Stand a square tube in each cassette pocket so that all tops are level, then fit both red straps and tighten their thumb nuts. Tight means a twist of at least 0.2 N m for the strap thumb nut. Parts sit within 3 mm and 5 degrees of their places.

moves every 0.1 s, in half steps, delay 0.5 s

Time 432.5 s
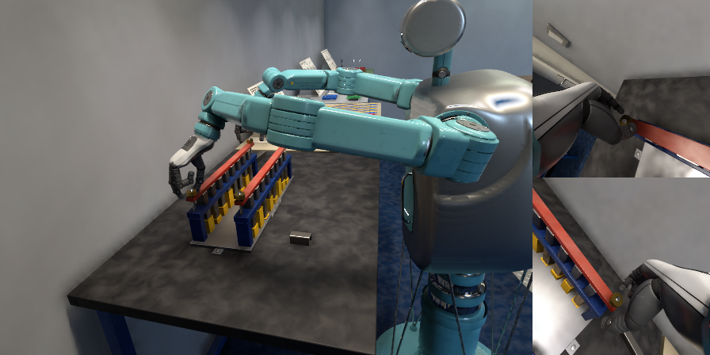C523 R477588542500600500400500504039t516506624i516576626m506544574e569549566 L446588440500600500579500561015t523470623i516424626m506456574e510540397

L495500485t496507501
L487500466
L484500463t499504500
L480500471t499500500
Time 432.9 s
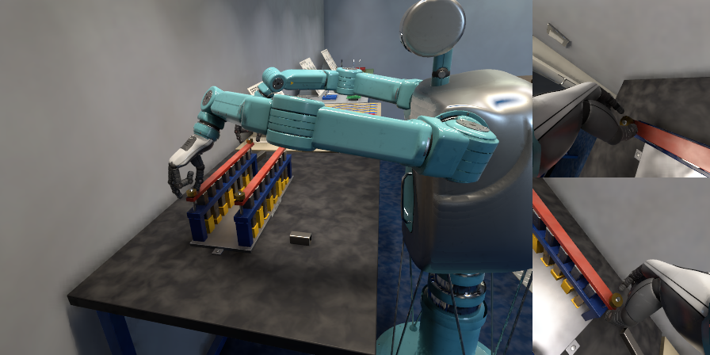C523 R477588542500600500400500504029t515517624i516576626m506544574e569549566 L446588440500600500579500561018t522473623i516424626m506456574e510540397

L477500480
L474500485t499491499
L473500494t501487499
L472502505t504483499
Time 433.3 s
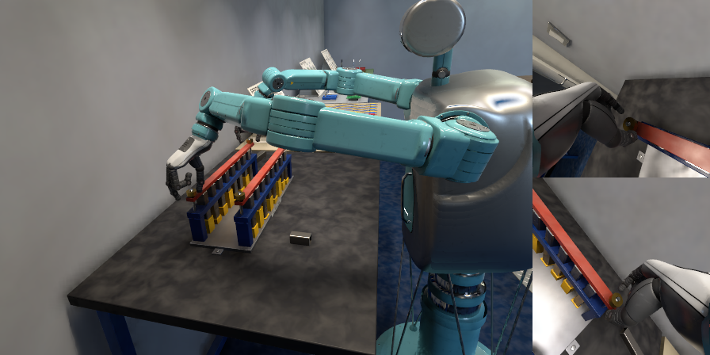C523 R477588542500600500400500504028t515517625i516576626m506544574e569549566 L445588437500600500579500561028t516483625i516424626m506456574e510540394

L478500515t508482499
L483500524t513482500
L493500530t516485500
L504502532t516493500
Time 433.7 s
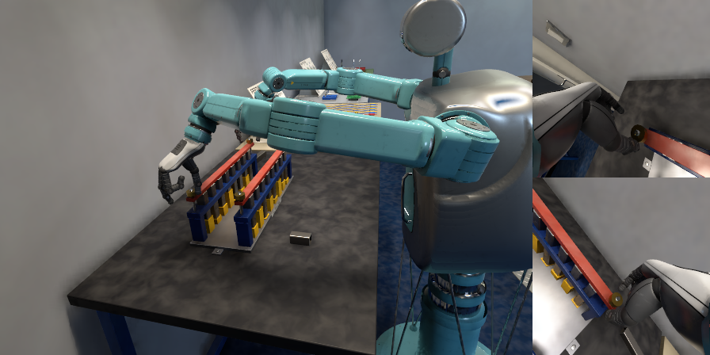C523 R477588542500600500400500504028t515517625i516576626m506544574e569549566 L442588433500600500579500561039t511494624i516424626m506456574e510540393

L515502522500498500500t508500500
L522500510t502505501
L523500501t497510502
L523500493t493512502
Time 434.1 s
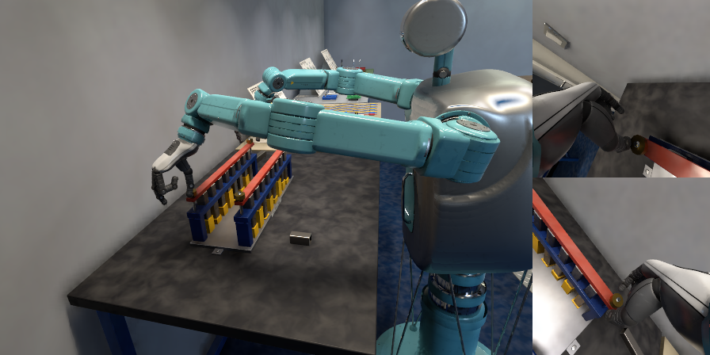C523 R477587542500600500400500504028t515517625i516576626m506544574e569549566 L438588434500600500579500561024t505479622i516424626m506456574e510541398

L520500485t491515502
L518502478t489517502
L511502474t483519502
L504502472t479520502
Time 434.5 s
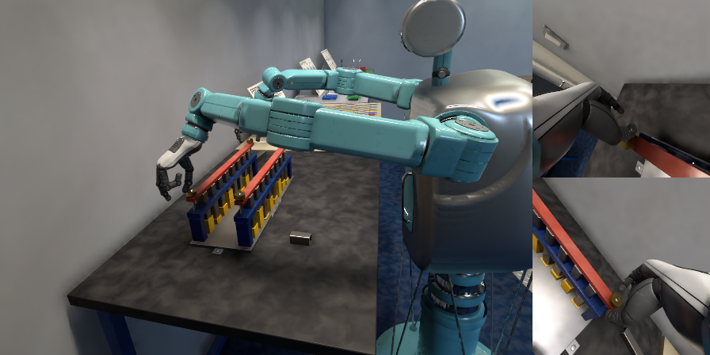C523 R477588542500600500400500504028t515517625i516576626m506544574e569549566 L440588439500600500579500561017t523472623i516424626m506456574e510541400

L496504474t473519501
L491504478t470517500
L489506485t467513499
L489506493t466508498
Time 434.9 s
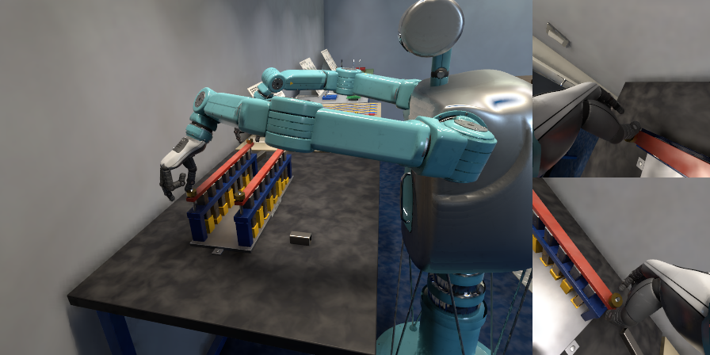C523 R477588542500600500400500504028t515517625i516576626m506544574e569549566 L442588438499600501579500562017t530472623i516424626m506456574e510540396

L492506501t466503497
L495506506t469500497
L501506502t470497496
L505504496t473496496
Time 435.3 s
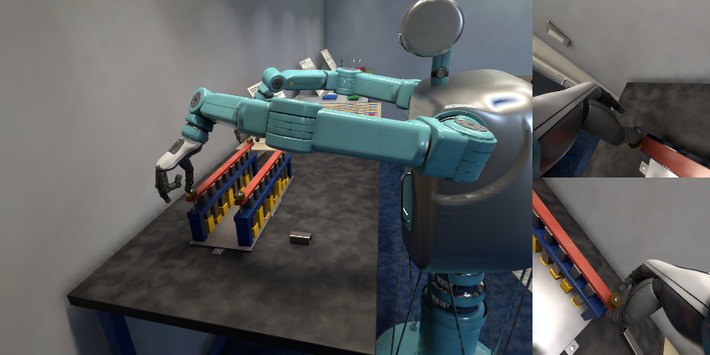C523 R477588543500600500400500504028t515517625i516576626m506544574e569549566 L439587435499600501578500562032t533487624i516424626m506456574e510540395

Lt475496495
Lt476496495
Lt477496496
L507504483t477495496
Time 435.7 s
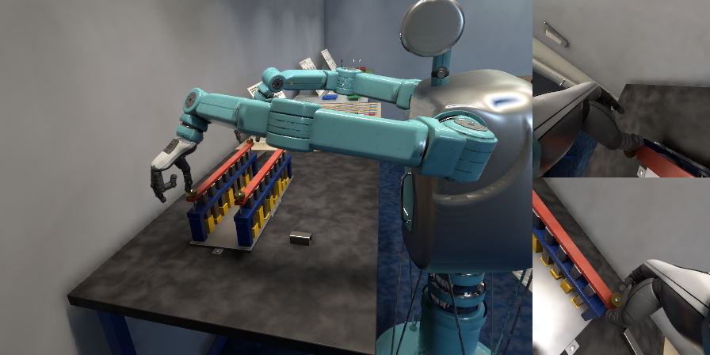C523 R477588542500600500400500504028t515517625i516576626m506544574e569549566 L436587437500600501578499563036t520491625i516424626m506456574e510542401

L514506483495506497500t477495496
L520508485t477495496
L525508486495506497500t477496496
L528508483
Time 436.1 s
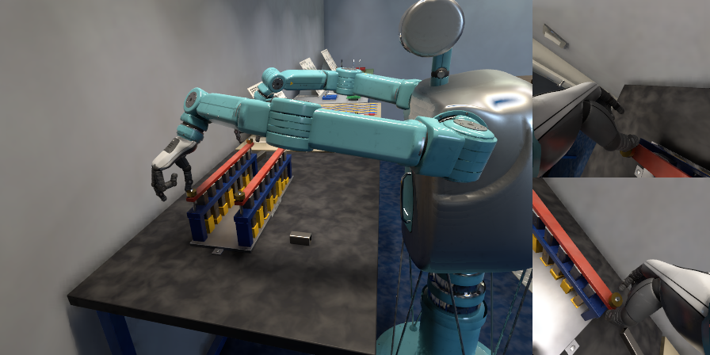C523 R477588543500600500400500504028t515517625i516576626m506544574e569549566 L436588438500600501578499562032t515487624i516424626m506456574e510542402

L530508476t476503497
L530508469t474507498e502486460
L527508460t470510498e503488455
L522508455t467514498
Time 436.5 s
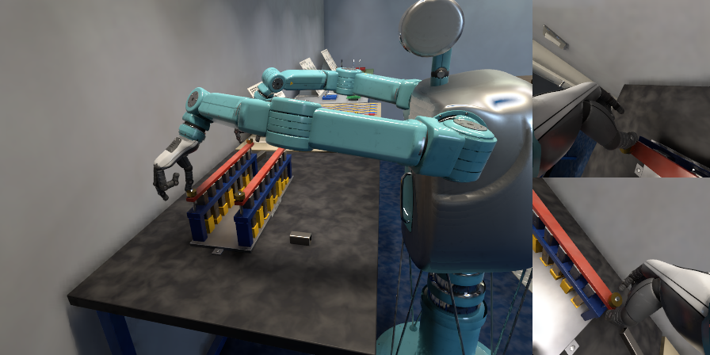C523 R477588543500600500400500504028t515517625i516576626m506544574e569549566 L438588439500600501579500562027t517482624i516424626m506456574e510541401

L512510452t463516497
L504512453t461516497
L494516456t460513497
L484522469t466501495
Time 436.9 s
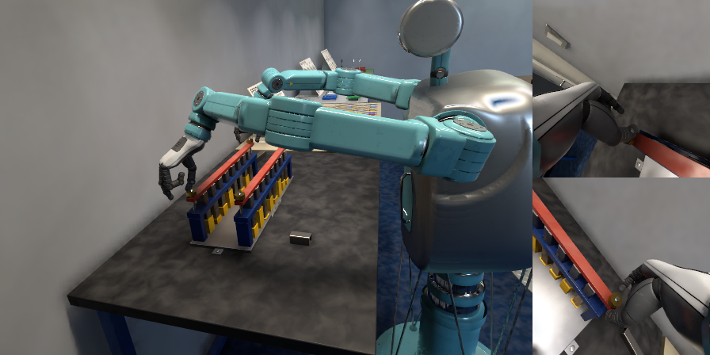C523 R476588543500600500400500504028t515517625i516576626m506544574e569549566 L441587439499600501579500561018t523473623i516424626m506456574e510539397

L477508501t507495502
L482498516t518492503
L490496520t519492503
L494500521t513495501
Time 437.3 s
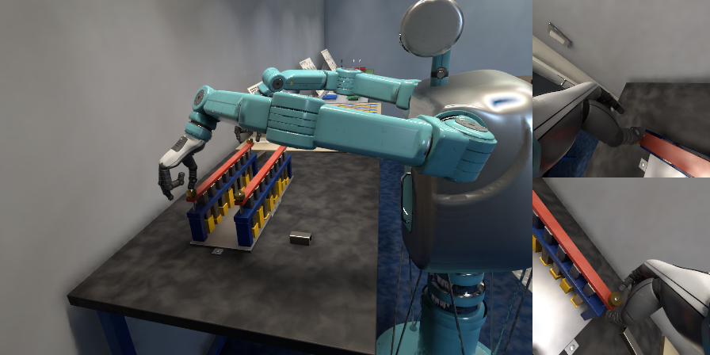C523 R477588543500600500400500504028t515517625i516576626m506544574e569549566 L442586435499600501579500562035t521490624i516424626m506456574e511538393

L501502525
L508502527t512498501
L516502524t515500502
L521502519
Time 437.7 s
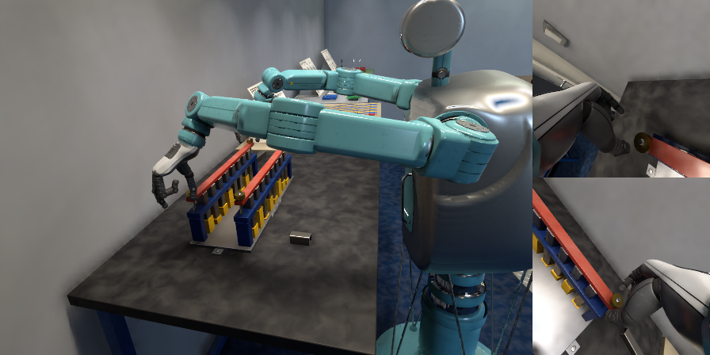C523 R477588542500600500400500504028t515517625i516576626m506544574e569549566 L439589431501600499580500560033t502487623i516424626m506456574e510540394

L523502514t517508502
L524502511t518512502
L529500520t519516502
L529500531t517521502
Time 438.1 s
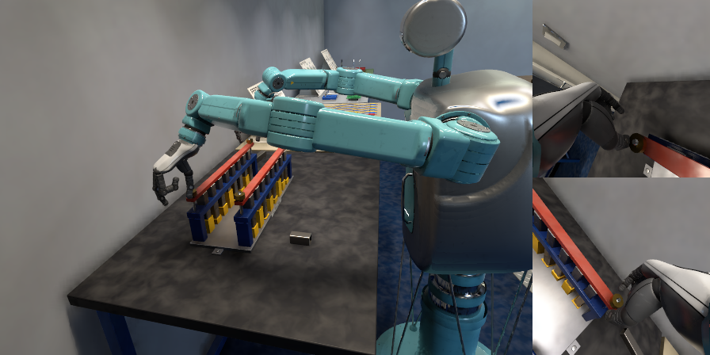C523 R477587541500600500400500504028t515517625i516576626m506544574e569549566 L439588434501600498580500560024t503479623i516424626m506456574e510540398

L523500533t515526502
L516500531t515529502
Lt508514500
Lt491497501
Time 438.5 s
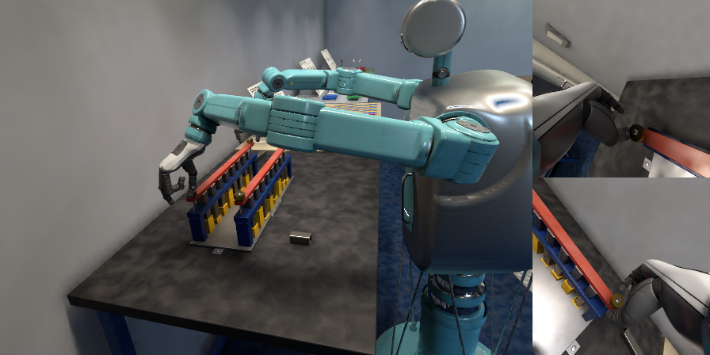C523 R477588542500600500400500504028t515517625i516576626m506544574e569549566 L442588434501600498580500560015t510470622i516424626m506456574e510539394

Lt488490501
Lt490490500
Lt495494499
hold
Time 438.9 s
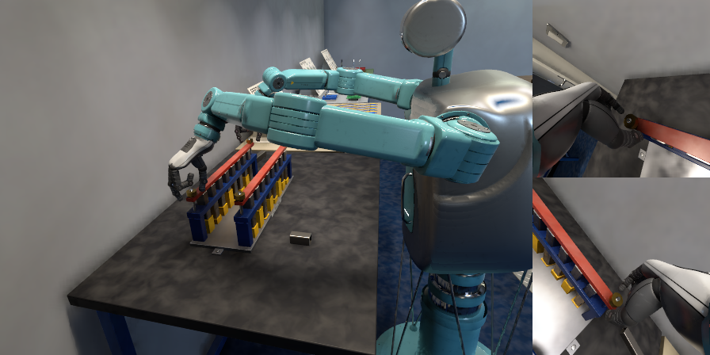C523 R477588543500600500400500504028t515517625i516576626m506544574e569549566 L447588438501600499580500559035t527490624i516424626m506456574e511538395

L493498490501500502500t499499500
L483494480503500501500
L478494476503500501500
L478496478
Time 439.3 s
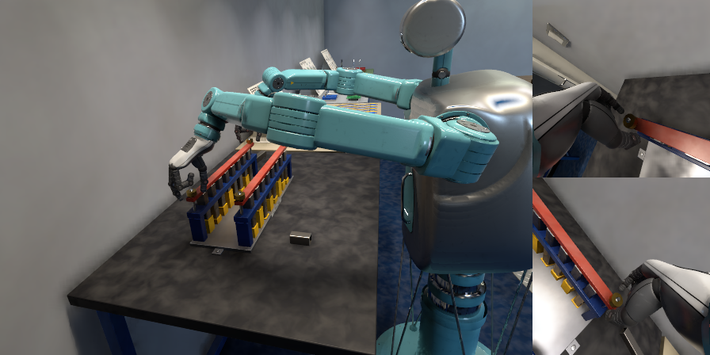C523 R477588542500600500400500504028t515517625i516576626m506544574e569549566 L447588438501600499580500560032t518487625i516424626m506456574e511538395

L478498482
L475500487t501492500
L474500496t502487499
L472500505t505484499
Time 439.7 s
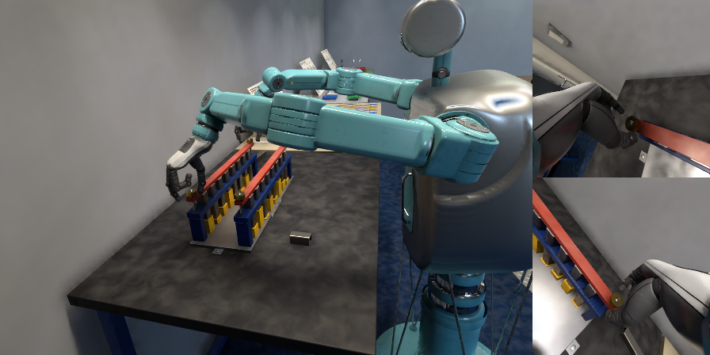C523 R477588542500600500400500504028t515517625i516576626m506544574e569549566 L445588436500600499580500560028t515483624i516424626m506456574e511539393

L475500514t509481499
L479500521t513478499
L489502524t518475500
L498508526t520477499
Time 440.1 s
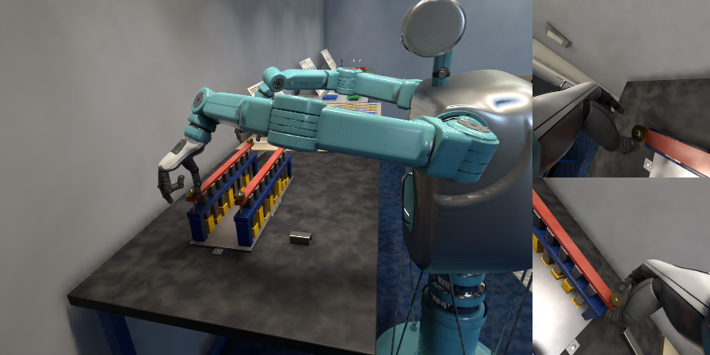C523 R477587542500600500400500504028t515517625i516576626m506544574e569549566 L441587433500600500580500560039t511494624i516424626m506456574e511539393

L505508523t522477499
L510508520t524479499
L512508513t526482499
L512508505t529486498
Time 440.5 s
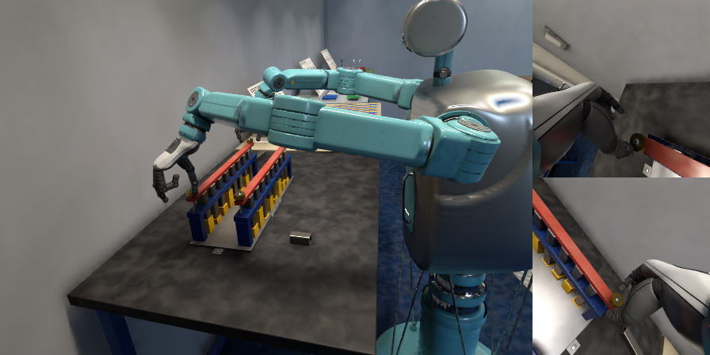C523 R477587542500600500400500504028t515517625i516576626m506544574e569549566 L438586435501600500581500559036t502491623i516424626m506456574e510540398

L509510495t531490498
L503510489t529493498
L492510488t527495498
L484510488t523496498
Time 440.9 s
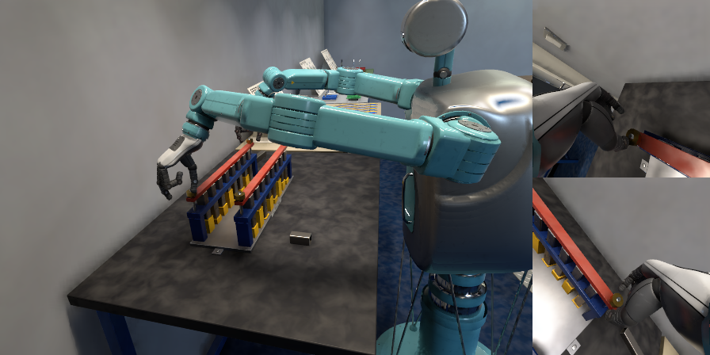C523 R477587542500600500400500504028t515517625i516576626m506544574e569549566 L441586437501600499581499559024t500479622i516424626m506456574e511540399

L474512491t521495498
L469512495t519494498
L468512504
L466512513t518486497
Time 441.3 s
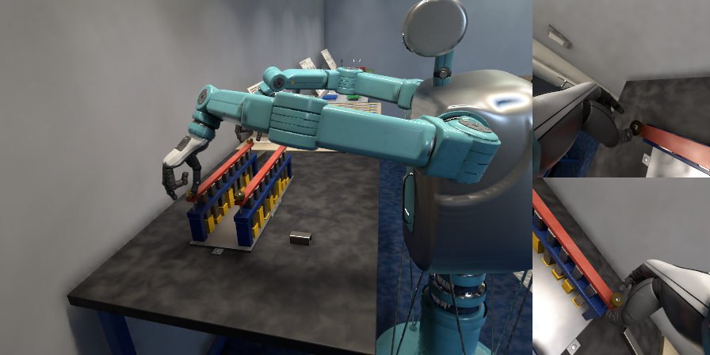C523 R478587542500600500400500504028t515517625i516576626m506544574e569549566 L444586435501600500581500559019t514474623i516424626m506456574e511538393

L469512522t519482497
L476512531t522479497
L485510532t526476497
L492510534t529475497
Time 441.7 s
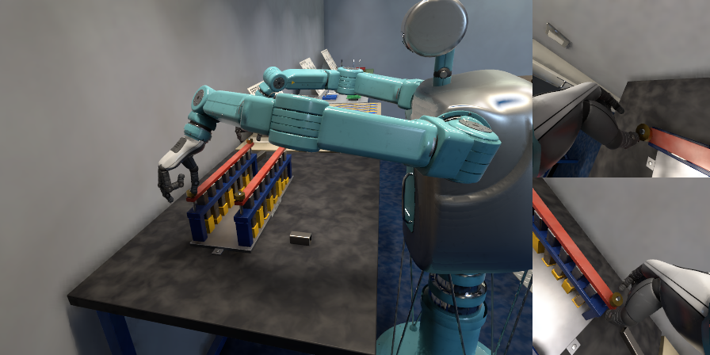C523 R478587542500600500400500504028t515517625i516576626m506544574e569549566 L442586432501600500581499559031t517486624i516424626m506456574e511539392

L499510532t532475496
L507512529t534476496
L509512520t536479495
L509512514t535482495
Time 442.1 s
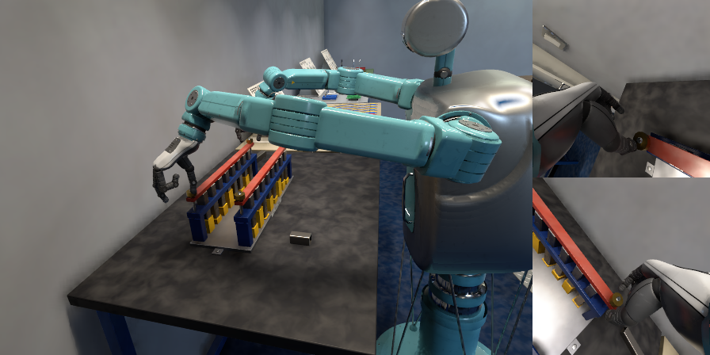C523 R478587542500600500400500504028t515517625i516576626m506544574e569549566 L439586433502600500581498558037t509492624i516424626m506456574e510540397

L505512503t533486495
L498514494t527486495
L497514484t511491496
Lt496506502
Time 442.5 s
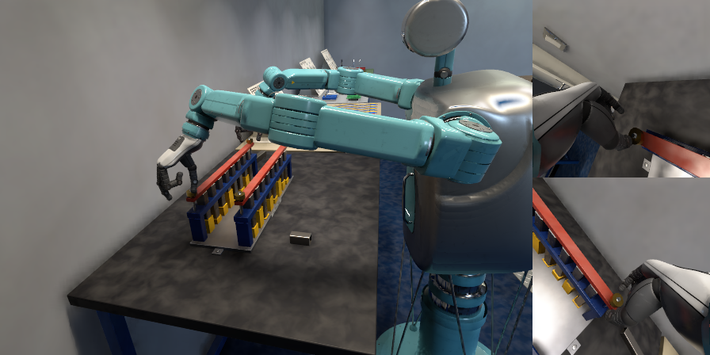C523 R478587541500600500400500504028t515517625i516576626m506544574e569549566 L441586436502600499581499558027t505482623i516424626m506456574e511539398

Lt490513505
Lt486517505
Lt484520505
L505504494t482521505
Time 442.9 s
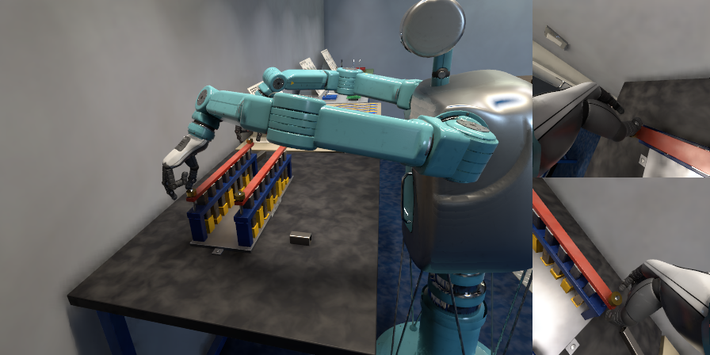C523 R477588543500600500400500504028t515517625i516576626m506544574e569549566 L443587437500600500581500559014t536469621i516424626m506456574e510539394

L502506487t479522504
L496508480t476520503
L487510479t475515501
L481516485t477507500
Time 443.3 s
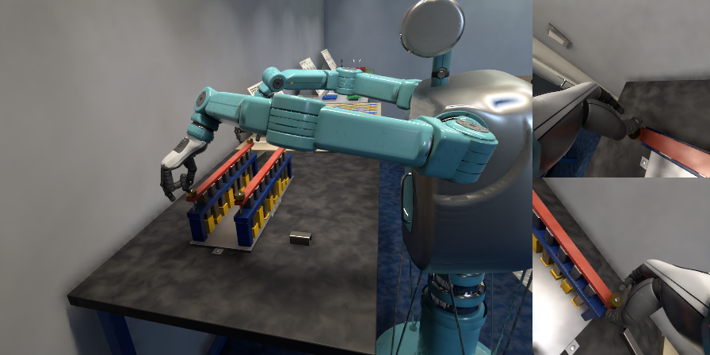C523 R477588542500600500400500504028t515517625i516576626m506544574e569549566 L442587436499600501580500560013t538468620i516424626m506456574e511539394

L478514496t478498499
L481514506t479490498
L487514511t482485498
L493512513t488481498
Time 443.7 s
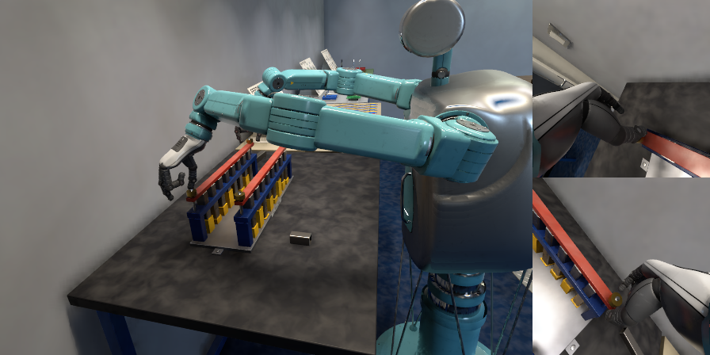C523 R477588542500600500400500504028t515517625i516576626m506544574e569549566 L442586435499600501580500560029t534484624i516424626m506456574e511539393

L500512515t496479499
L507510515t500479499
L514510510t504480500
L517510501t508482500
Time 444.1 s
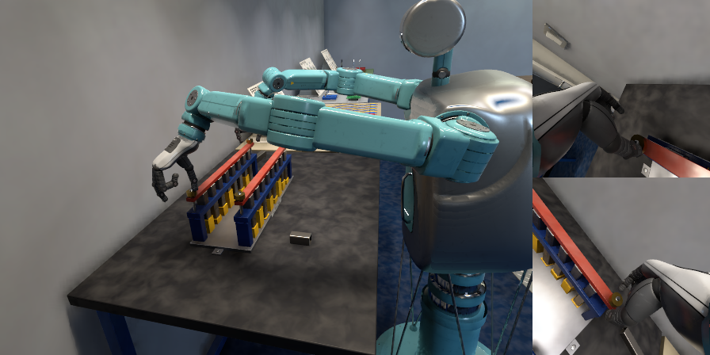C523 R477588542500600500400500504028t515517625i516576626m506544574e569549566 L438586435500600502580499560046t511501624i516424626m506456574e510540397

L518510492t510486500
L516512484t511489500
L510512478t510492500
L502514474t510494501
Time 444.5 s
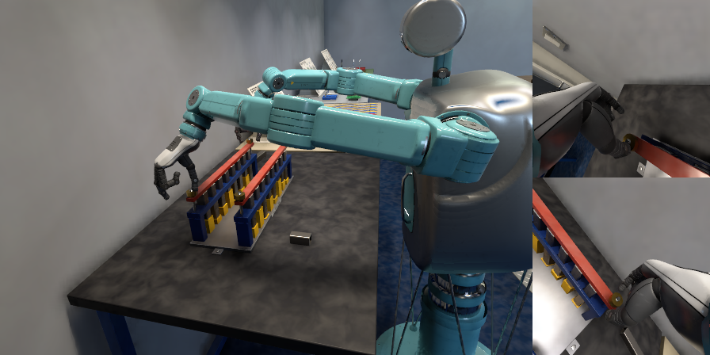C523 R477587542500600500400500504028t515517625i516576626m506544574e569549566 L439587438501600501580499560034t498489622i516424626m506456574e510540401

L493514471t508495501
L483514474t506495500
L476516478t503493500
L472516486t501490499
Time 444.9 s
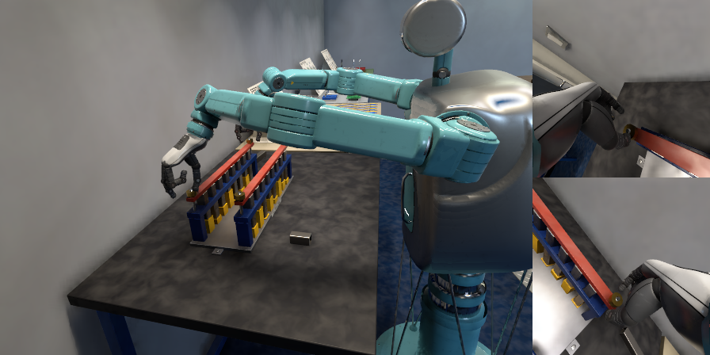C523 R477587542500600500400500504028t515517625i516576626m506544574e569549566 L443586438500600501580500560022t507477623i516424626m506456574e511539397

L471516494t501485499
L471516503t502481498
L476516510t504477498
L482514516t508474498
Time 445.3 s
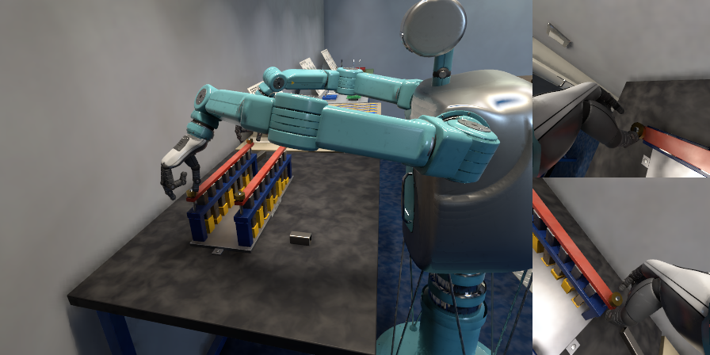C523 R477587542500600500400500504028t515517625i516576626m506544574e569549566 L443586435500600501580499560030t518485625i516424626m506456574e511539393

L491514518t512472497
L499514517t516471497
L506514513t519471497
L509514508t521473496
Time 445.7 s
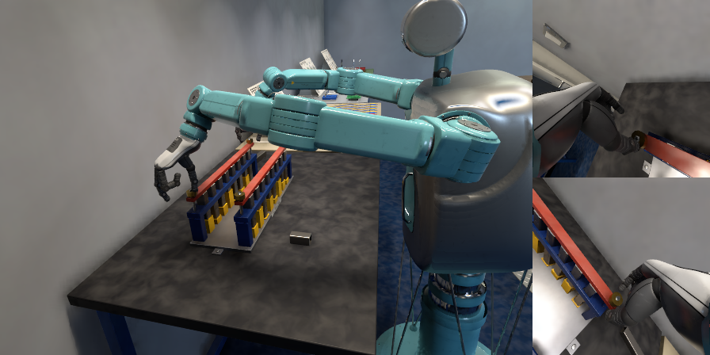C523 R478587542500600500400500504028t515517625i516576626m506544574e569549566 L440586435501600501581498559040t511495625i516424626m506456574e510540396

L510514499t521476496
L509516489t520479496
L504516480
L499518477t510485496
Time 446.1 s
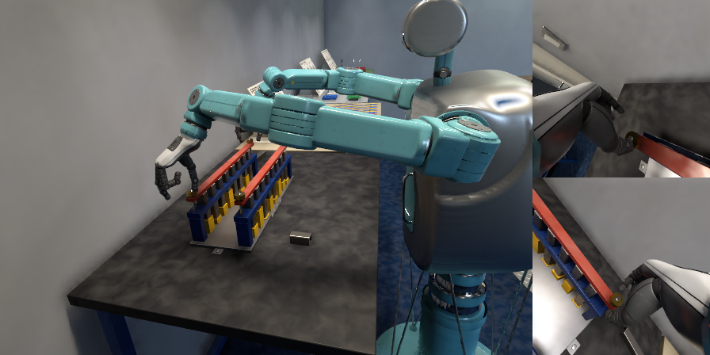C523 R478587542500600500400500504028t515517625i516576626m506544574e569549566 L440586437501600501581498559033t504488623i516424626m506456574e510540400

L493518483t505486497
Lt503487497
Lt499488498
Lt497488498
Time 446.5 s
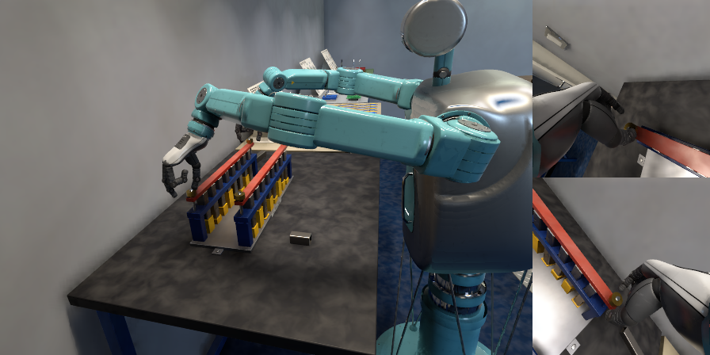C523 R478587542500600500400500504028t515517625i516576626m506544574e569549566 L444586438501600501581499559022t519477623i516424626m506456574e511539396

L491518490t496489499
L486524481t494489499
L478530469492496501500t495490499
L472534465t494489498
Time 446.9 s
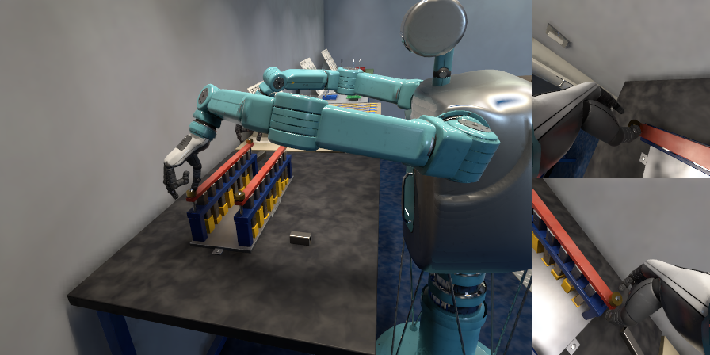C523 R478587542500600500400500504028t515517625i516576626m506544574e569549566 L445586437500600502581499559023t526478624i516424626m506456574e511539393

L469534470t493485498
L468534479t492480498
L467532489t491474498
L472532496t490469497
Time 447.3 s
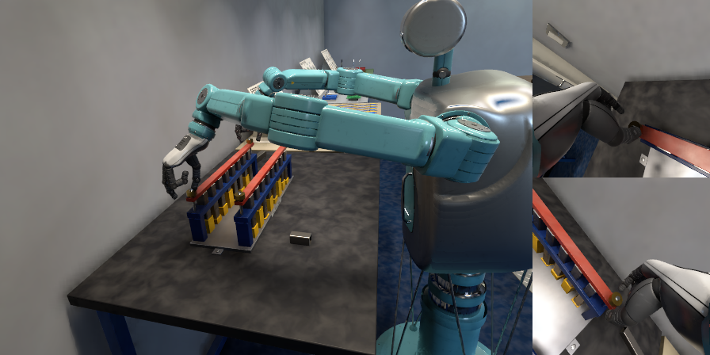C523 R477587542500600500400500504028t515517625i516576626m506544574e569549566 L444586436500600502581499559026t525481624i516424626m506456574e511539393

L476532503t491464496
L485530505t495461495
L493530504t499460494
L500530500t503459493
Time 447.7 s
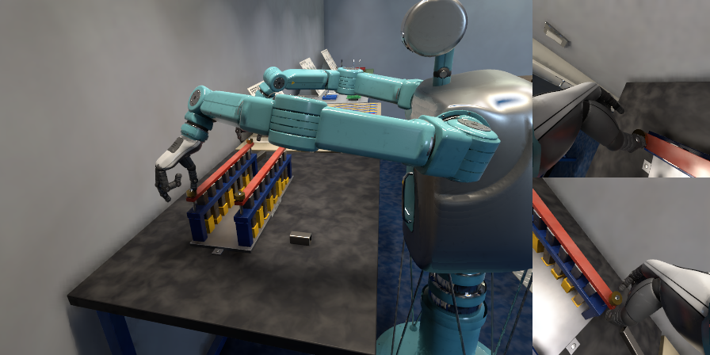C523 R478587542500600500400500504028t515517625i516576626m506544574e569549566 L440586434501600502580498560041t523496624i516424626m506456574e510540395

L507530496t506461493
L508530487t508465493
L507532477t508470493
L502532468t507473494
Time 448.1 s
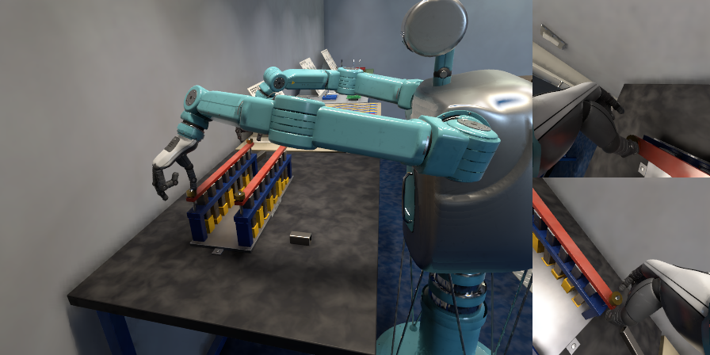C523 R478587542500600500400500504028t515517625i516576626m506544574e569549566 L438586437502600502580498560040t509495624i516424626m506456574e510541401

L497532463t505476494
L489532459t503477495
L480532458t502478495
L471532461t500478495
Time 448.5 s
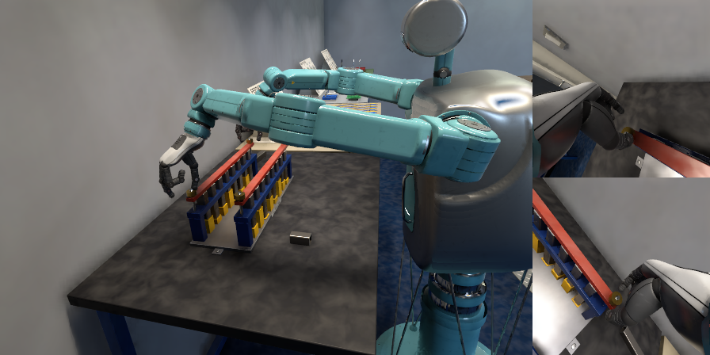C523 R478587542500600500400500504028t515517625i516576626m506544574e569549566 L442586440501600501580498561025t510480623i516424626m506456574e510540400

L464534465t498476495
L462534474t497472494
L463534482t497467494
L466534492t498463493
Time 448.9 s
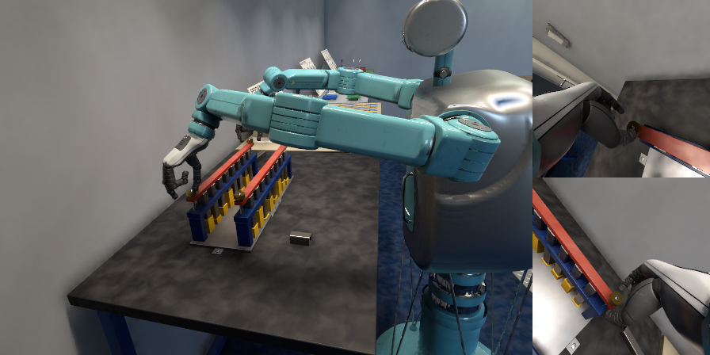C523 R478587542500600500400500504028t515517625i516576626m506544574e569549566 L444586437501600501580499560023t516478624i516424626m506456574e511539395

L470532499
L478532503t505460493
L487532504t510461494
L494530502t514461494
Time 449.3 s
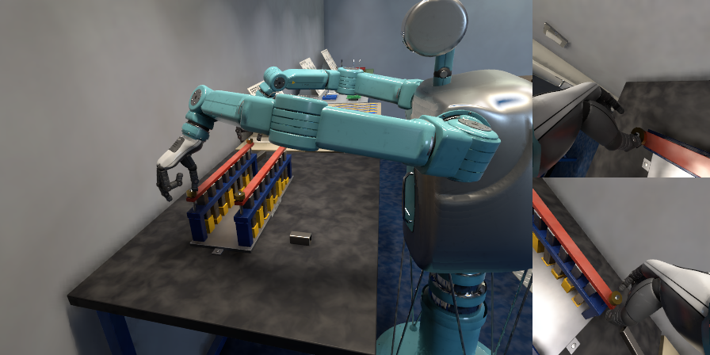C523 R478587543500600500400500504028t515517625i516576626m506544574e569549566 L441586434501600502580498560036t518491625i516424626m506456574e510540395

L502530499t516463494
L506530492t517467494
L506532486t518470494
L507530489t518474494
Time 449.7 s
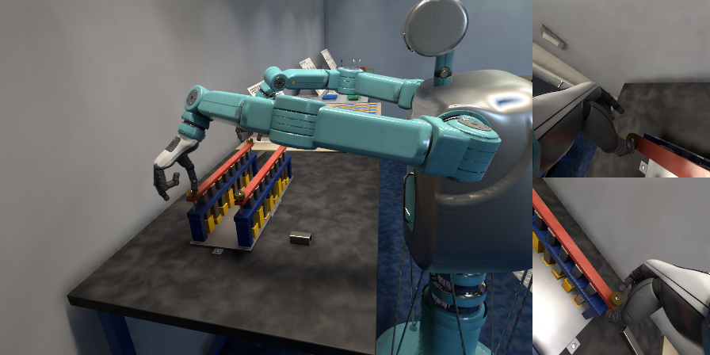C523 R478587542500600500400500504028t515517625i516576626m506544574e569549566 L439587437503600501580497560037t503492623i516424626m506456574e510541401

L510530499t517477494
L506530505t515480495
L499528503t513486496
Lt513491498
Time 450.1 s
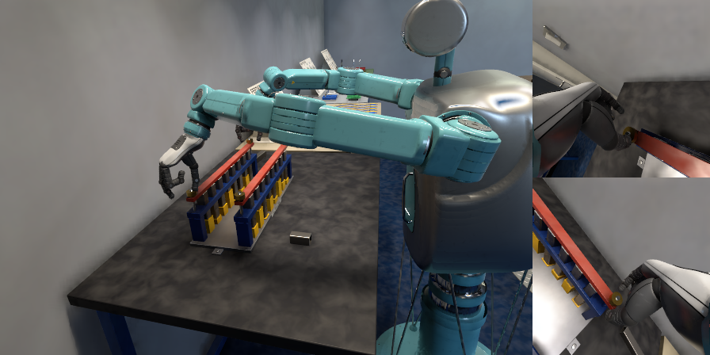C523 R478587542500600500400500504028t515517625i516576626m506544574e569549566 L442586439502600500580499560025t505480623i516424626m506456574e510540400

Lt512495500
Lt512498501
Lt512500501
Lt512503501
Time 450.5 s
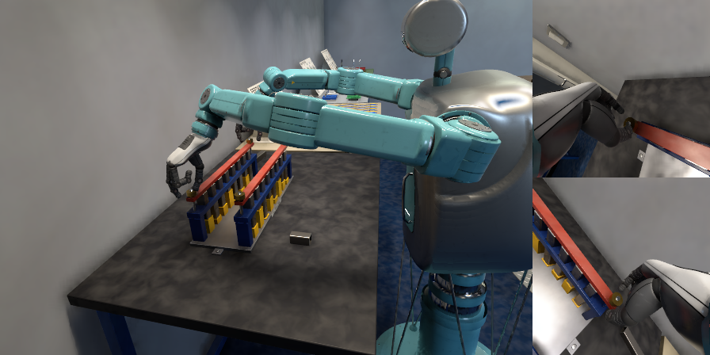C523 R478587542500600500400500504028t515517625i516576626m506544574e569549566 L446587439501600500580500560014t515469621i516424626m506456574e511539397

Lt511505502
Lt509507502
Lt506509502
R496504499499504498500 L495532504t499505502i500505500
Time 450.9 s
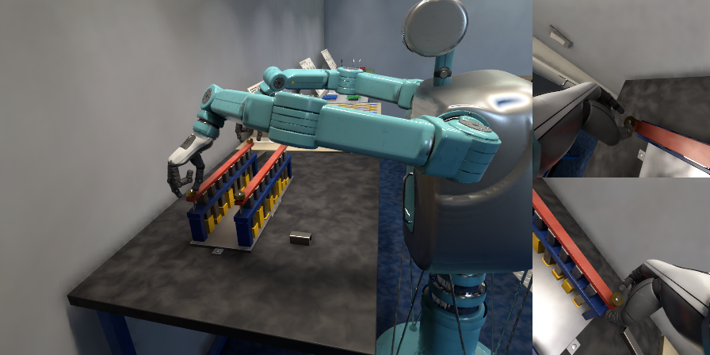C523 R478587542500600500400500504028t515517625i516576626m506544574e569549566 L446587439500600499580500561013t516468622i516424626m506456574e511539396

R494504500499516498500 L496538508498498501500t496506502
R492506500500524500500 L499540509500496500500t495506502i499505500
R492506501500528500500 L497540505497498499500i499505500
R492506501500530500500t500505500i500495500 L499540503i500505500
